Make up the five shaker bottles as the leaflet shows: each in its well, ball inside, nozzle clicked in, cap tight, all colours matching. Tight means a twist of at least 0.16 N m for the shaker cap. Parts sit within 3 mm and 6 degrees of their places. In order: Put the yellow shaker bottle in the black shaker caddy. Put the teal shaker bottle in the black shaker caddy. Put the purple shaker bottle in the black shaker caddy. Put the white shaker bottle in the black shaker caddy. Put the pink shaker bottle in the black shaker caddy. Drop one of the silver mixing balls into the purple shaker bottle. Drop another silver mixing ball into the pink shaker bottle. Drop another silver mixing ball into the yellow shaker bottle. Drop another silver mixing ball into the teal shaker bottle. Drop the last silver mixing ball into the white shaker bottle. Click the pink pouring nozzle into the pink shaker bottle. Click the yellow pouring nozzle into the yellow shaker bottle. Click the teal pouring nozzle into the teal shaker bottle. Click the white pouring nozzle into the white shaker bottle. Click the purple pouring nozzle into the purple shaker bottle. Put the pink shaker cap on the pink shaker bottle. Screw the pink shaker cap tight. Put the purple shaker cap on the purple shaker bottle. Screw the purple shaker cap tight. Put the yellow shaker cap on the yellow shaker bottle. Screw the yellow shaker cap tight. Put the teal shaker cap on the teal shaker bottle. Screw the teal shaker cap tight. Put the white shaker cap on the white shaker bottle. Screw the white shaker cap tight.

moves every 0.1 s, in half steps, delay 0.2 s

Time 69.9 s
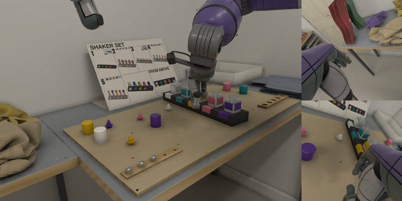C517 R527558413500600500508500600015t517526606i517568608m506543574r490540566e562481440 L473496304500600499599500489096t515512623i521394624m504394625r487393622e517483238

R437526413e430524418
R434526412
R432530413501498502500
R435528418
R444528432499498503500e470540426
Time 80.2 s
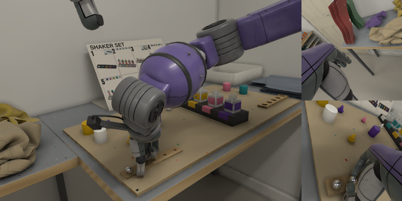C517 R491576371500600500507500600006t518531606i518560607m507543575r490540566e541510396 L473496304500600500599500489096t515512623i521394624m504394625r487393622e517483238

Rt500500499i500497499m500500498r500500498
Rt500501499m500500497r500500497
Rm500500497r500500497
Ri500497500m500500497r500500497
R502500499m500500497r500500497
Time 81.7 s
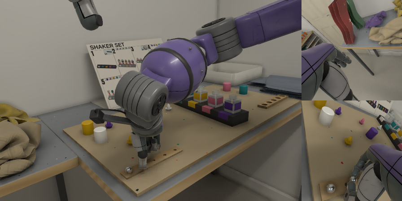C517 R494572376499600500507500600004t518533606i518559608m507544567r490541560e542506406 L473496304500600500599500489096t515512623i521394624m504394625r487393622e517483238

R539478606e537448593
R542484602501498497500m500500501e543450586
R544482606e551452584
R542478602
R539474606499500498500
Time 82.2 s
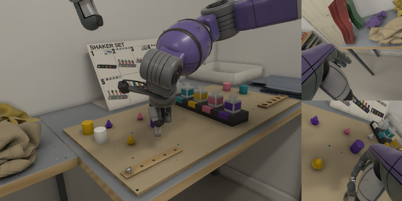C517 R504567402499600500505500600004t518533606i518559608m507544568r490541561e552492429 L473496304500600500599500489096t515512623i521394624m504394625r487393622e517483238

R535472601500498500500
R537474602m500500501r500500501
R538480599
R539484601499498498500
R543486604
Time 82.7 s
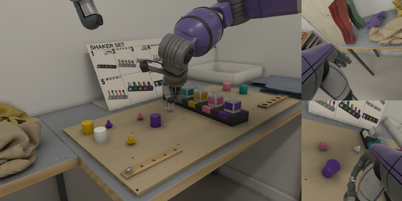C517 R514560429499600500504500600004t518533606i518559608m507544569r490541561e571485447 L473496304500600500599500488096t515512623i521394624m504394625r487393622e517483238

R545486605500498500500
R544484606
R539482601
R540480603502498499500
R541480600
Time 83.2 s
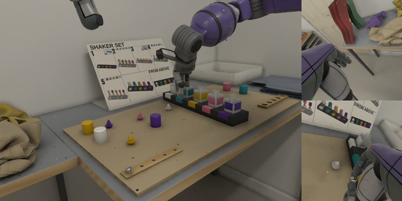C517 R525556455500600499502501600004t518533606i518559608m507544569r490541561e593482456 L473496304500600500599500489096t515512623i521394624m504394625r487393622e517483238

R539484597
R535490588500498500500
R523504564
R514516542
R507514519
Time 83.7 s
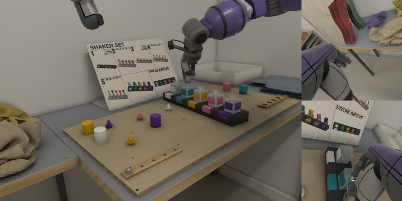C517 R534553479500600499500501600004t518533606i518559608m507544569r490541561e607482459 L473496304500600500599500489096t515512623i521394624m504394625r487393622e517483238

hold
hold
hold
R500502500
Ri500499499
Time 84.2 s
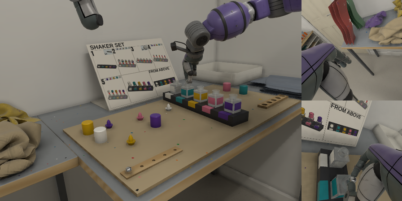C517 R536555483500600500500500600004t518533606i518559608m507544569r490541561e608483459 L473496304500600500599500489096t515512623i521394624m504394625r487393622e517483238

Ri500499500
Rt500499500i500501500
Rt500498500i500502500
Rt500497501i500503500
Rt500497500i500503500
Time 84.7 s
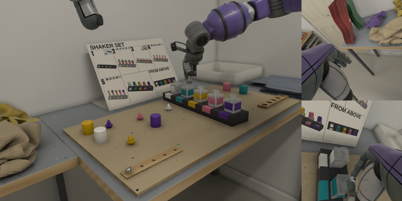C517 R536555483500600500500500600006t518532606i518560608m507544569r490541561e608483459 L473496304500600500599500489096t515512623i521394624m504394625r487393622e517483238

Rt500497500i499505500m500500502r500500502
Rm500500503r500499503
Rm500500504r500499503
Rr500499502
Rr500500502
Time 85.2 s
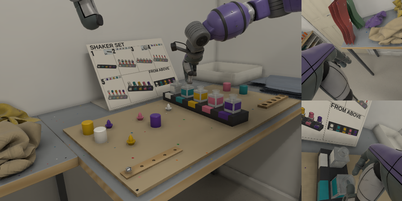C517 R536555483500600500500500600012t518528606i517566608m507544572r490540564e608483459 L473496304500600500599500489096t515512623i521394624m504394625r487393622e517483238

Rm499500501
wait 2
R496488493
R489470483
R480464459501498502500
R467474429501496502500
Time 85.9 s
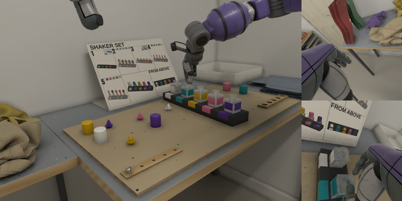C517 R535553482500600500500500600013t518528606i517566608m506544574r490540566e608482459 L473496304500600500599500489096t515512623i521394624m504394625r487393622e517483238

R461494408500492500500e450490494
R455508397499492498500
R456514399499492498500
R454518398500492500500
R453522401500492500500
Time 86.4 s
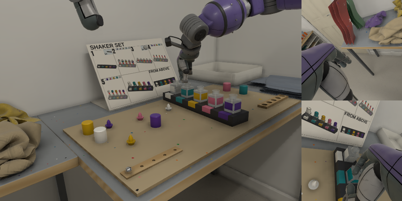C517 R527550465500600500496500600013t518528606i517566608m506544574r490540566e599480458 L473496304500600500599500489096t515512623i521394624m504394625r487393622e517483238

R454524402500492500500
R455524404497492499500e420510464
R453520401498490501500
R455518400500490500500t499496500i500504500
R458514402500492500500
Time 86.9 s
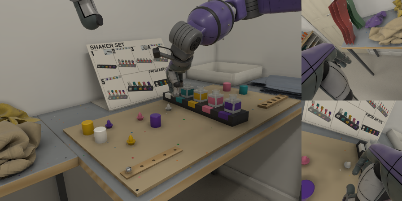C517 R514556436500600500488500599013t518528606i517566608m506544574r490540566e574483449 L473495304500600499599500489096t515512623i521394624m504394625r487393622e517483238

R457514401500492500500
R457516401498492501500
R455520402500492500500
R455520404500492500500
R455520400500490500500
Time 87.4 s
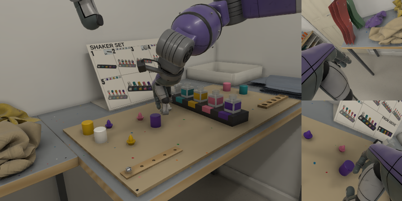C517 R503560410500600500480500598019t517524606i517570608m506544574r490540566e556488434 L473496304500600499599500489096t515512623i521394624m504394625r487393622e517483238

R457516401498492501500
R461518399498492501500
R462518401501492502500
R463520402501490502500e466530414
R461520408501490502500e480548419
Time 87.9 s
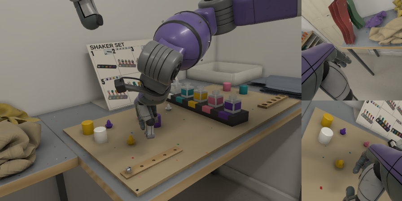C517 R492565385500600500473500596019t517524606i517570608m506544574r490540566e542494413 L473496304500600499599500489096t515512623i521394624m504394625r487393622e517483238

R469522428498494501500e492558435
R481524453e501554453
R492522479e505536478
Re503516492
hold
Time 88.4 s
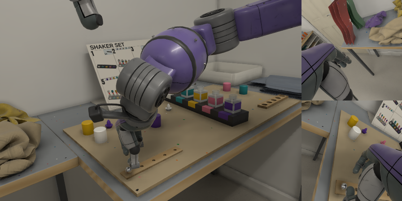C517 R484570367500600500468500595019t517524606i517570608m506544574r490540566e540504398 L473496304500600500599500489096t515512623i521394624m504394625r487393622e517483238

hold
hold
R500510500t500503501i500498500
R500520500t500502500i500497499m500500499r500500499e506520495
R502526499i500498500m500500501r500499500e509528496
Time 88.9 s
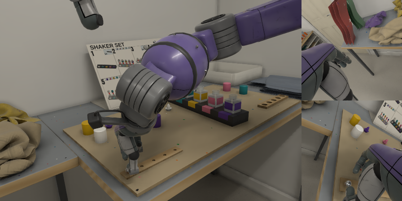C517 R484572366500600500468500595018t517524606i517570608m506544574r490540566e540507397 L473496304500600500599500489096t515512623i521394624m504394625r487393622e517483238

R504522500i500499500r500499500e507524496
R503516501t500502499i500497499m500500498r500500498e505516497
R501510502t500503500i500495500m501500500r500501500
R498506501t501504500
Ri501496501m500500502
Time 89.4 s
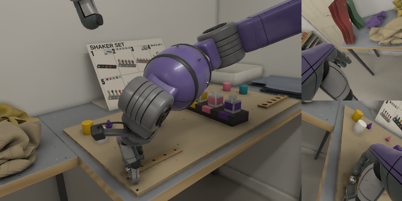C517 R484577366500600500468500595013t517527606i517566607m506544573r490540565e542512396 L473496304500600500599500489096t515512623i521394624m504394625r487393622e517483238

Rt501503501i501496501
R501504497i500495501
Rt500498500i500495500
Rt500499500i500499500
Rt500501499i500498499m500500498r500500498
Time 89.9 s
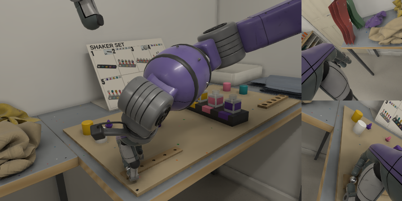C517 R484576366499600500469500595008t518530606i518562608m506544574r490541566e542511397 L473496304500600500599500489096t515512623i521394624m504394625r487393622e517483238

Rm500500497r500500497
Rt500502499i500497499m500500497
R503502496m500500497r500500497
R502500495t500501500m500500497r500500497
Rt500501500m500500497
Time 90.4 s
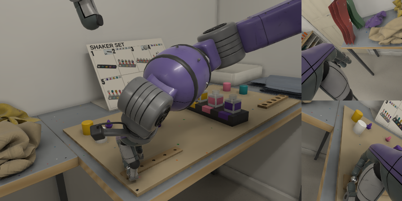C517 R484577367499600500469500595007t518532605i518562607m506544571r490541563e542512397 L473496304500600500599500489096t515512623i521394624m504394625r487393622e517483237

R500500500500500500500m500500497r500501498
Rm500500497r500501498
Rt500501500i500496499
hold
hold
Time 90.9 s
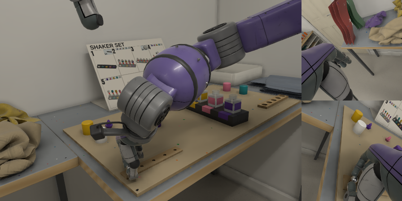C517 R484576367499600500469500595005t518533605i518561607m506544566r490542559e542511397 L473496304500600500599500489096t515512623i521394624m504394625r487393622e517483237

R501500497
R501498497i500499500
R504496498t500499500i500501500
hold
R504500503t500498500i500503500
Rt500498500i500503500m500500502r500500502
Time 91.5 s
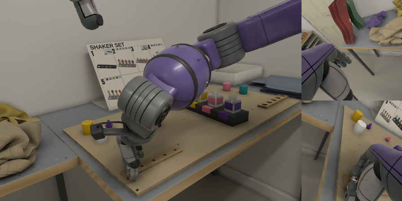C517 R485576366500600500468500595005t518532605i518561608m506544566r490542559e542511397 L473496304500600500599500489096t515512623i521394624m504394625r487393622e517483237

Rt500504501i500495500m500500508r500498507
Rt500504501i500495500
Rr500499505
Rt500499499i500499499
Rt500501498i500497498m500500498r500501498
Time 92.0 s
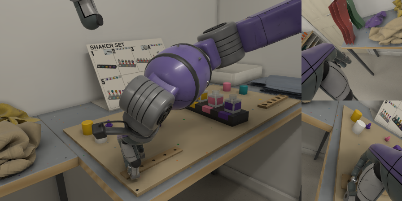C517 R485576367499600500469500595003t517534607i518560608m506543573r490540565e542511397 L473496304500600500599500489096t515512623i521394624m504394625r487393622e517483238

Rm500500497r500500497
Rt500503499m500500497r500500497
Rm500500497r500500497
Rm500500497r500500497
Rm500500497
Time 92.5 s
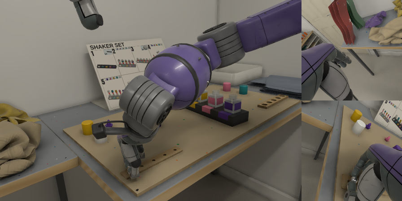C517 R485576367500600500469500595003t517533605i518560607m506544571r490540563e542511397 L473496304500600500599500489096t515512623i521394624m504394625r487393622e517483238

Rt501502499m500500497r500501498
R498500496
R494500492
R494500492
R497500495
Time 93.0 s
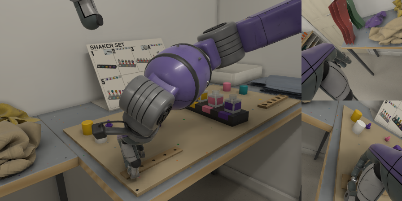C517 R485576366500600500469500595003t518534606i518560607m506544566r490541559e542511396 L473496304500600500599500489096t515512623i521394624m504394625r487393622e517483238

Rt500501500i500499500
Rt499500500i500499500
Rt500499500i500501500
Rt500498500i500502499
Rt501497500i500503500
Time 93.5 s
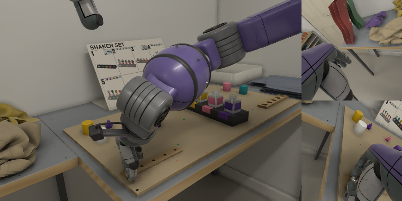C517 R484576365500600500469500595004t518533606i518560608m506544566r490541559e541511396 L473496304500600500599500489096t515512623i521394624m504394625r487393622e517483238

Rt500497500
Ri500503500m500500503r500499502
Rm500500505r500499504
Rm500500506r500499505
R504500503m500500505r500500504
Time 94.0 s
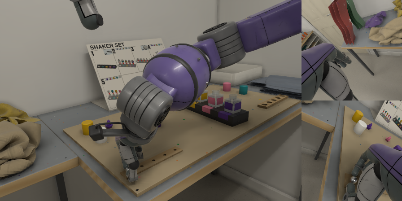C517 R484576365500600500469500595009t518530606i518563608m506544567r490541560e541511396 L473496304500600500599500489096t515512623i521394624m504394625r487393622e517483238

hold
hold
Rr500500501
Rt500505501i500496501
hold
Rt500504500i500495500
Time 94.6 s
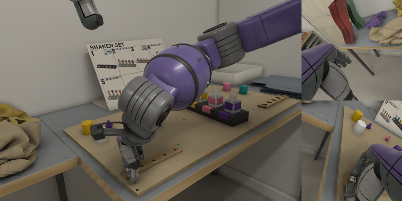C517 R484576366499600500469500595010t518530606i518565607m506543574r490540566e542511396 L473496304500600500599500489096t515512623i521394624m504394625r487393622e517483238

Rt500498500i501495500
Ri500499499
Rt500500499i500498499m500500499r500500499
Rt500502498i500498498m500500497r500500497
Rt500503499i500497499
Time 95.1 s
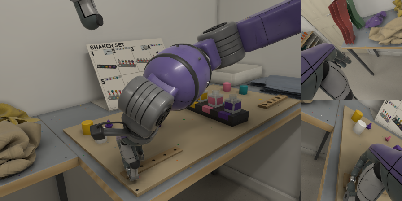C517 R484576366499600500469500595006t518531607i518560608m506543574r490540566e542511396 L473496304500600500599500489096t515512623i521394624m504394625r487393622e517483238

Rm500500497r500500497
Rm500500497r500500497
Rt500503499i500497499m500500497
R503492510m500500497r500501498
R507478528t500502499
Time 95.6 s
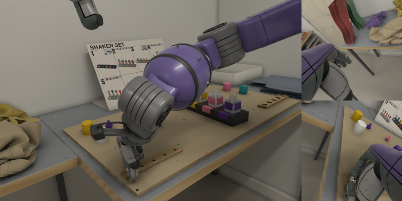C517 R484576366500600500469500595004t518533606i518559608m507544569r490540561e542511396 L473496304500600500599500489096t515512623i521394624m504394625r487393622e517483238

R514470555
R525474581t500501499m500500501e517468583
R530480597e528464596
R532484600499498498500r500500501
R533486602i500498499
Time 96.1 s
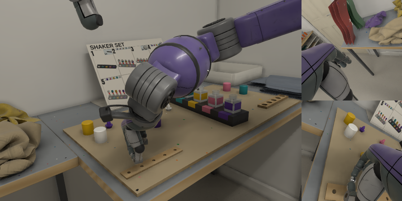C517 R487571376499600500469500595003t518533606i518559608m507544567r490541560e544507408 L473496304500600500599500488096t515512623i521394624m504394625r487393622e517483237

R533484602m500500501
R532482605
R530480606500498500500
R530480606t500501500
R529480604
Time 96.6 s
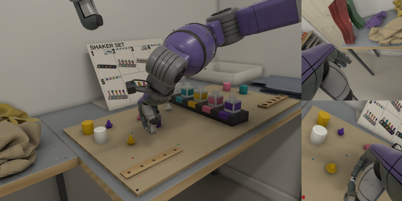C517 R497566405499600500467500595003t518533606i518559608m507543569r490541561e559499435 L473496304500600500599500488096t515512623i521394624m504394625r487393622e517483237

R531482603
R529484599502498499500
R530484601
R528484600
R528484605
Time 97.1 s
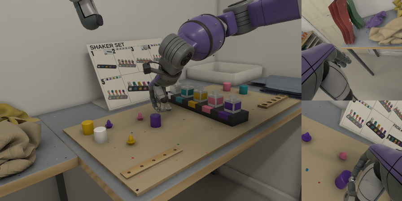C517 R504562432500600500466500594004t518533607i518559608m507543569r490541561e576493449 L473496304500600500599500489096t515512623i521394624m504394625r487393622e517483237

R530486601500498500500
R535488601
R536486600
R535486601
R533486606
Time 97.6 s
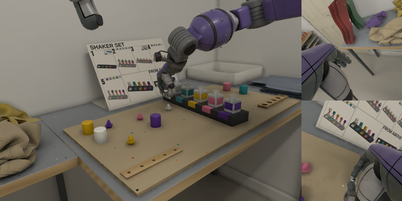C517 R512558456500600500465500594004t518533607i518559608m507543569r490541561e590490455 L473496304500600500599500489096t515512623i521394624m504394625r487393622e517483237

R533486606500498500500
R532482600
R532482600
R530486592
R526494579
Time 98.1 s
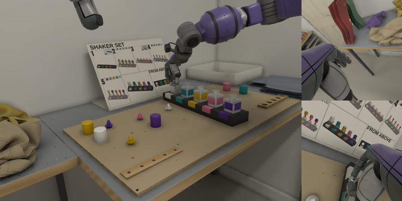C517 R520554482500600500464500593004t518533607i518559608m507543569r490541561e603488458 L473496304500600500599500489096t515512623i521394624m504394625r487393622e517483237

R516508555502498499500
R509514531
hold
hold
hold
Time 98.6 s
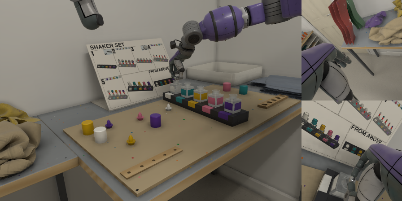C517 R526555500501600500463500593004t518533607i518559608m507543569r490541561e607488459 L473496304500600500599500489096t515512623i521394624m504394625r487393622e517483237

R500500500t500501500i500499500
Rt499500500i500499500
Rt500499500i500501500
Rt500498500i500502500
Rt501497500i500503500
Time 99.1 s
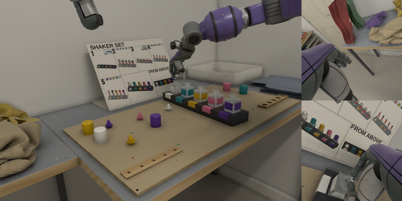C517 R526554500501600500463500593005t517532607i518560608m507543569r490541561e607488459 L473496304500600500599500489096t515512623i521394624m504394625r487393622e517483237

Rt500497500i499503500
Rt500497500i499505500m500500503r500499502
Rm500500504r500499504
Rm500500504r500499504
hold
